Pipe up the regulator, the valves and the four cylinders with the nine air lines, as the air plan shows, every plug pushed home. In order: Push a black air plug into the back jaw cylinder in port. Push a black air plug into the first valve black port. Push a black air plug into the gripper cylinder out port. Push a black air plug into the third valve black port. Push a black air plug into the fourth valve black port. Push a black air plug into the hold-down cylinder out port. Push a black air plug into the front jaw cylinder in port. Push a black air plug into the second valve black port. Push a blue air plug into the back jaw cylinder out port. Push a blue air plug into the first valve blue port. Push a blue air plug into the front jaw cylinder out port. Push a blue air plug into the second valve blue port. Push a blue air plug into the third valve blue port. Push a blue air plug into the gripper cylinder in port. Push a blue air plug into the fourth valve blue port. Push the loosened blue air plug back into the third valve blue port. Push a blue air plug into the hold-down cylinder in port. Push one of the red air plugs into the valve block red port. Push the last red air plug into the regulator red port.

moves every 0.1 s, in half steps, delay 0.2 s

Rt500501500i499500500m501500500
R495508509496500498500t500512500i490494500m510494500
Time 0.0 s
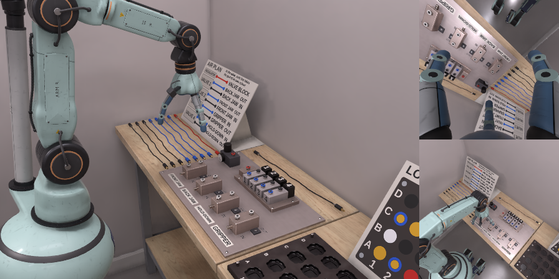C526 R481620541500600500443500582142t500418647i571541647m429541647e408532502

R486518522491502495500
R478530539485504490500t500511499i491495499m509495499
R474538551481506488500t500507499i491495499m509495499
R470544558478506486500t500506500i490495500m510495500
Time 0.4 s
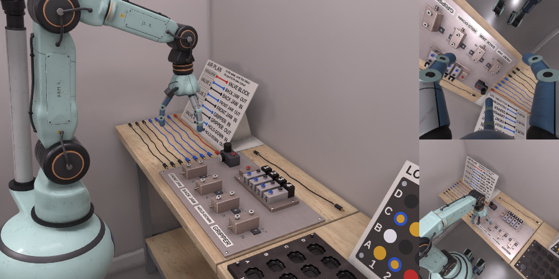C526 R479623545504600493444507583124t500430647i561535647m439535647e409532502

R470546558476506487500t500505500i490494500m510494500
R470546558476506487500t500506500i489494500m511494500
R469548560478506484500t500507500i490494500m510494500
R466548558478506484500t500508500i490494500m510494500
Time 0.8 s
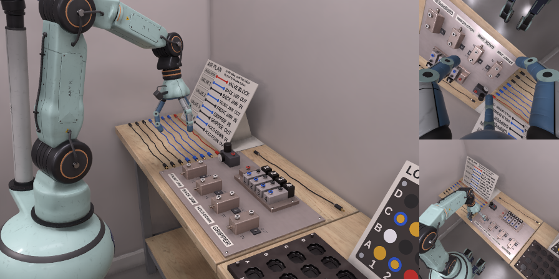C526 R472634558515595473451530582098t500438646i548528647m452528647e417534510

R466548556478506486500t500508500i490494500m510494500
R471542550481506488500t500508500i490494500m510494500
R478530535487504491500t500509500i490494500m510494500
R486518520492502497500t500509500i490494500m510494500
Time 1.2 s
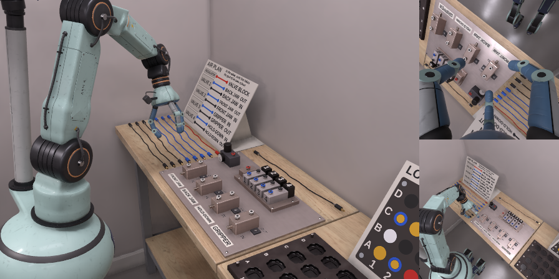C526 R466643568522589459458546578077t500447646i538522647m462522647e422540527

Rt500512500i490494500m510494500
R500502500500500500500t500512500i491495500m509495500
Rt500512500i496497500m504497500
Rt500512500i496498500m504498500
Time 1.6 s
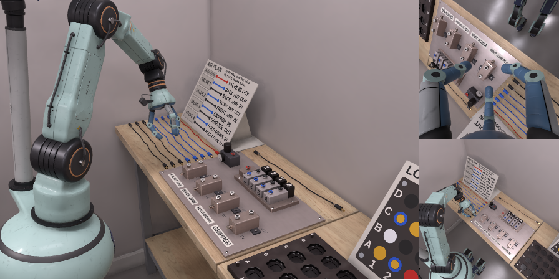C526 R464645571523587456459550576051t500460647i526515647m474515647e423542532

Rt500502500i496497499m504498499
Rt500509497i484491494m516491494
Rt500504499i496498498m504497498
R496506504502500500500t500511497i491495496m509494496
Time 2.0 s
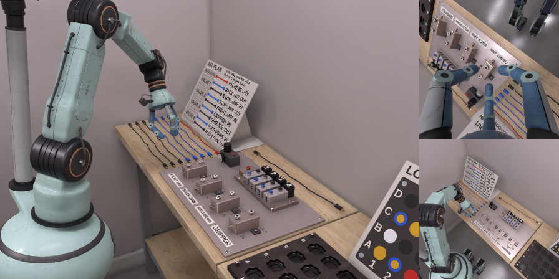C526 R464645571523587456459550576035t500469646i520511646m480512646e423542532

R491518513504500502500t500506502i501501503m499501503
R486532522506500503500t500508502i501501503m499501503
R483546532509500505500t500500502i502501503m499501503
R482554534511500507500t500503500i500500501
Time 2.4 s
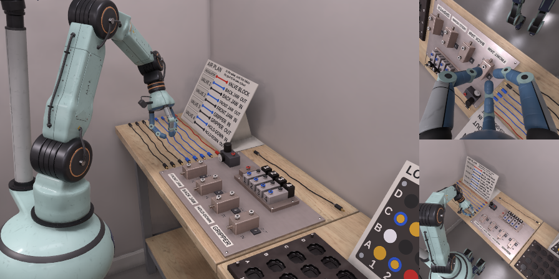C526 R462650574522588459459547578022t500480647i516509646m484509646e423543534

R480556534511500507500t500508496i490494495m510494495
R480556532511500505500t500503500i499499500m501500500
R482554534511500505500t500505498i494496497m506496497
R485544530511500505500t500496502i504502502m496502502
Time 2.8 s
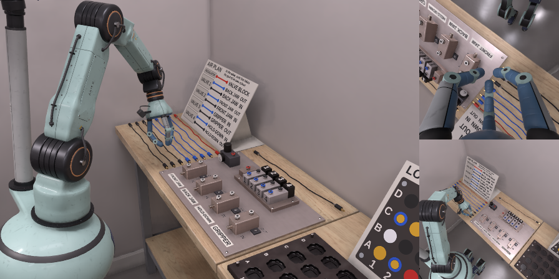C526 R458661581519592464457540581011t500485645i511506644m489506644e425547541

R488534521509500505500t500498501i503502502m497502502
R491520511
R496508504
R500500502502500500500
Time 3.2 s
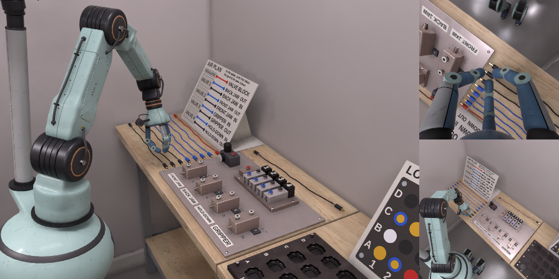C526 R455669586516594469456535583017t500482646i514508646m486508646e426550545

hold
Rm499500500
R502504498t500498500i502501500m497501500
R504512498498502500500
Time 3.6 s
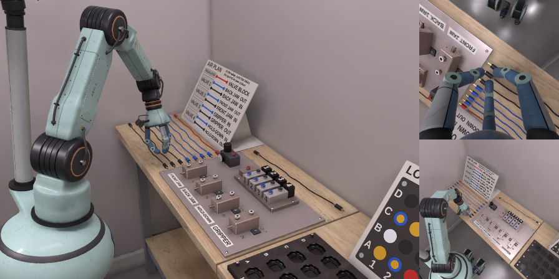C526 R455669586516594470456534583018t500482646i515509647m485509647e426550545

R504522498498504498500i502501500
R504530498496504498500
R502534498496504498500
R500534500
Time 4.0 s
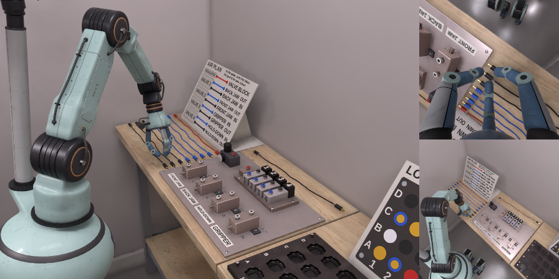C526 R456673586516593468458536583023t500480646i517510647m483510647e427553547

R500530500
R500524498
R500514498
hold
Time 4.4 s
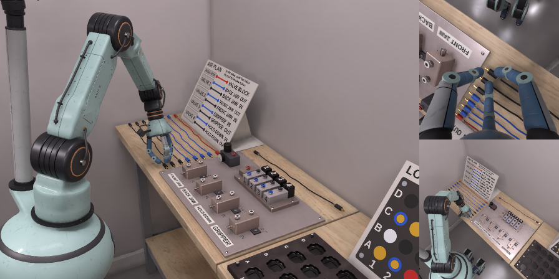C526 R456679585516593467459537584023t500480646i517510647m483510647e429556551

hold
hold
R500504500
R500508498498500498500
R496508496496500496500
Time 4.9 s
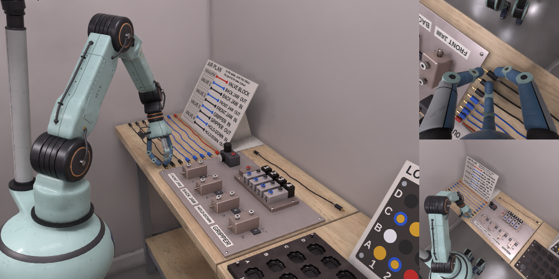C526 R456680585516593467459537584023t500480646i517510647m483510647e429556552

R490508497492500497500
R488506497487500493500
R488502497483500492500
R486500498481500490500
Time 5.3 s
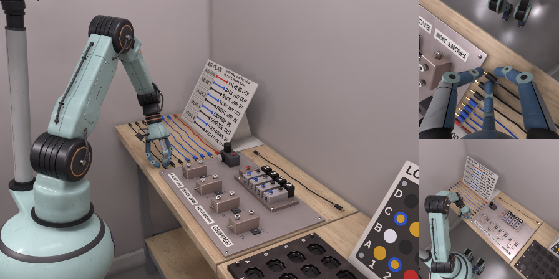C526 R454682584520589460461545580023t500480646i517510647m482509647e428559555

R486502498479500488500
R488502499477498489500
R492502503475500489500
R496502504477500489500
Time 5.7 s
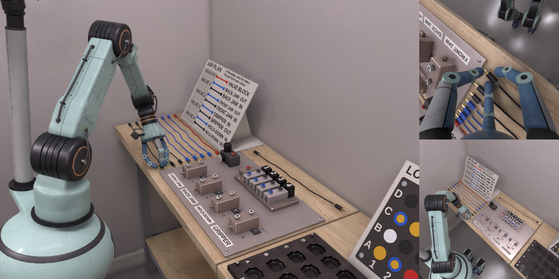C526 R452682584527580446464560572023t500480646i517510647m482509647e425564561

R496502502477500489500
R498500502481500492500
R500500502487500493500
hold
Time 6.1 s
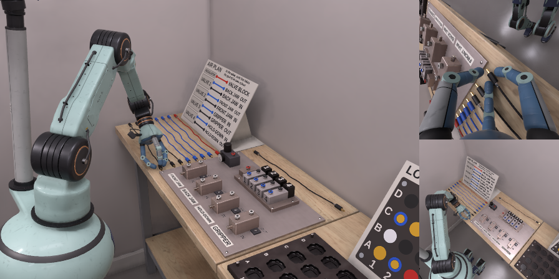C526 R451682584531570435469572562023t500480646i517510647m482509647e424572568

hold
R500502500498502500500
R500502502498506500500
R502502502498510498500
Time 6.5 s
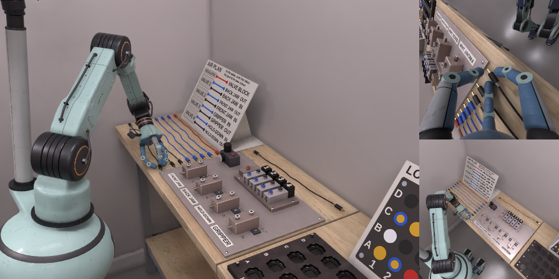C526 R452682584532567433471574560023t500480646i517510647m482509647e424574570

R504502502498512498500
R506504501498512498500
R506504501498512498500
R504504500498510500500
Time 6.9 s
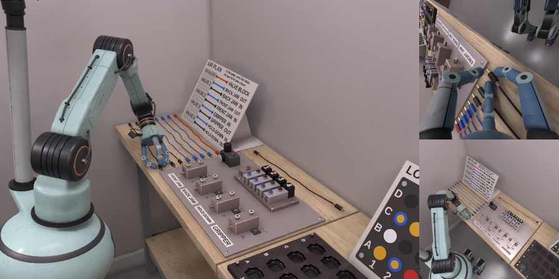C526 R452682584527566430476576561023t500480646i517510647m482509647e425577571

R502502500498506500500
Ri500501500
Rm500501500
hold
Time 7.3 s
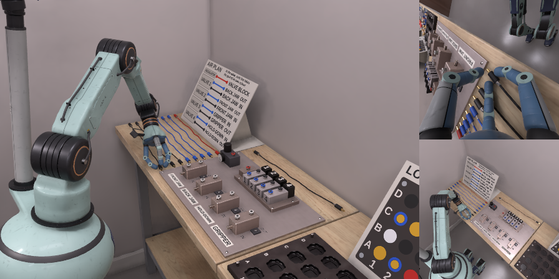C526 R453682584524565427480576561023t500480646i517509646m483509646e427578572

hold
R500502502500504500500t500504500i496498500m504499500
R498502504500506500500
Rt500504500i496498500m504499500
Rt500504500i496498500m504498500
Rt500504500i496498500m504498500
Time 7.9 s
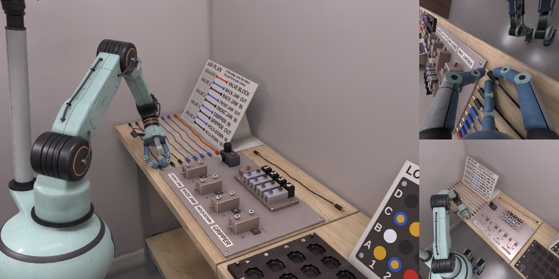C526 R452683585522565427481576562016t500484646i514507647m486508646e427579572

Rt500504500i498499500m502499500
Rt500504500i500501500m500501500
Rt500504500
Rt500504500
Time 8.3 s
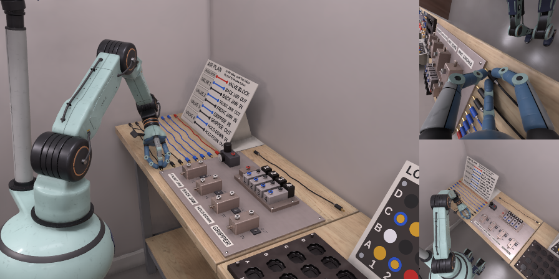C526 R452683585522565427481576562011t500489646i513506647m487507647e427579572

Rt500504500
Rt500504500
Rt500502498i494497497m505497497
Rt500511493i482490489m517490490
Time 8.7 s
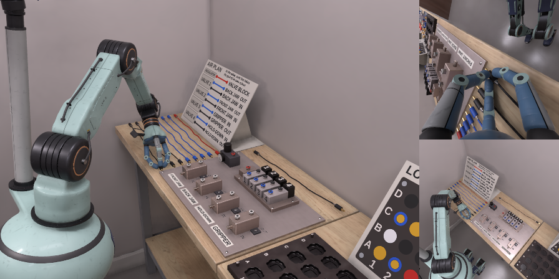C526 R452683585522565427481576562009t500494647i513507647m486508647e427579572

Rt500519487i472485480m527485481
R500490500t500520486i471484477m529485478
R500478500
R498464500506500501500
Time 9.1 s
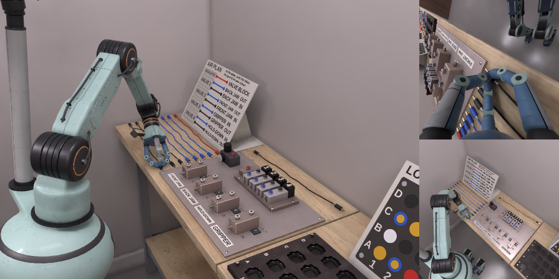C526 R452682585522565427481576562000t500498643i510503645m490503645e427579572

R498456498515500504500
R500452498519500506500
R502452498519500506500
R500452498519500506500
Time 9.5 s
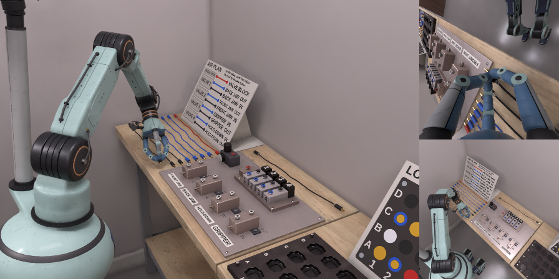C526 R452673585520571433479570568000t500499643i510503645m490503645e426569565

R498456498519502506500
R500466500517502506500
R502476500511500505500
R500488500504500502500
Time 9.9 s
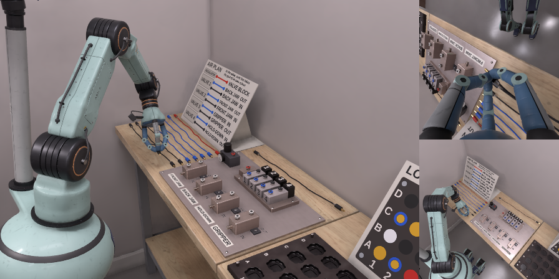C526 R452664585516581444476558578000t500499643i510503645m490503645e425558556

R500494502502500500500
hold
hold
R500512500494500499500
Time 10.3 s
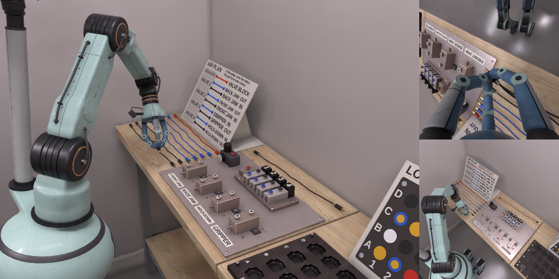C526 R452663585516582445476557579000t500499643i510503645m490503645e425557554

R498524502490500497500
R498534504483500496500
R498542502479500494500
R498546502477500493500
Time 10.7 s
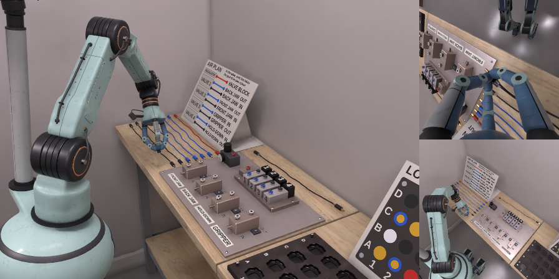C526 R452668585518576438478565573000t500499643i510503645m490503645e426562559

R500546504479500492500
R500548502483500494500
R500546500489498495500
R500536500
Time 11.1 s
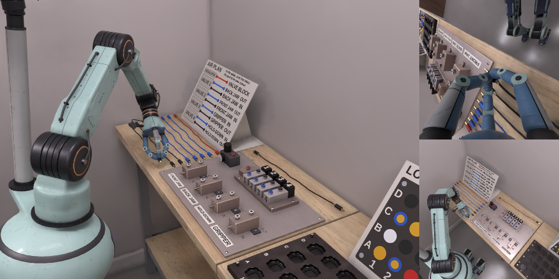C526 R452678585522565427481576563000t500499643i510503645m490503645e426575569

R500524500
R500512500500500500500
hold
hold
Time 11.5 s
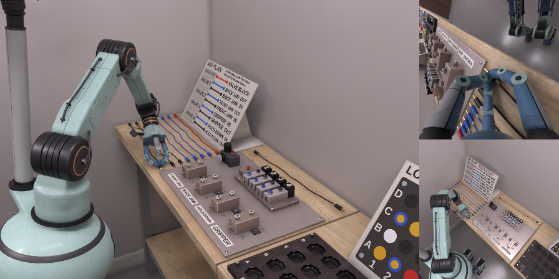C526 R452683585522564427481577562000t500499643i510503645m490503645e427579572

hold
hold
hold
Rt500513490i475489481m525489482
R500502498t500501497i487495492m513496492
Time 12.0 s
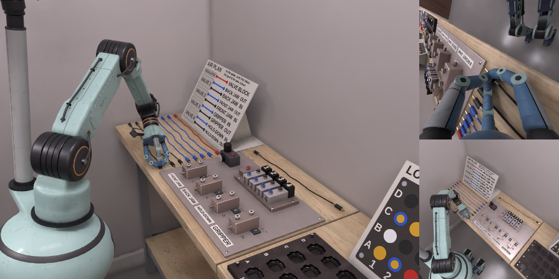C526 R452683585523564427481576562000t500499643i510503645m490503644e427579572

Rt500487503i502504500m498504500
Rt500483504i507507502m493507502
Rt500485504
Ri507507503m493507503
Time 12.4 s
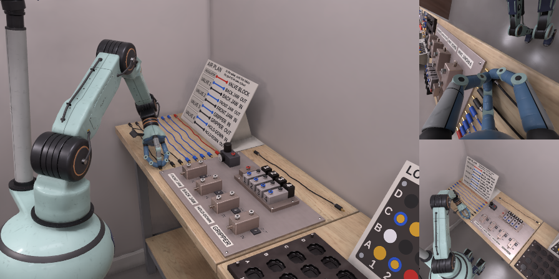C526 R452683585523564427481576562003t500493643i510503644m489503644e427579572

Ri504503501
hold
Ri503503501
hold
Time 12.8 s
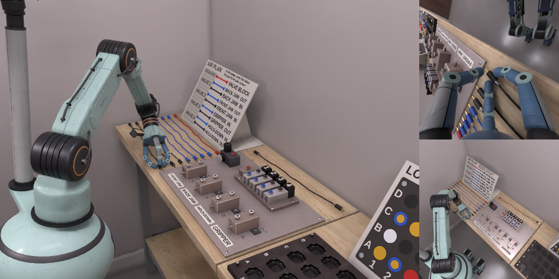C526 R452683585522564427481576562022t500480647i517509646m483509646e427579572

Rm498503501
Ri493497501m507497501
hold
hold
Ri495499500m505499500
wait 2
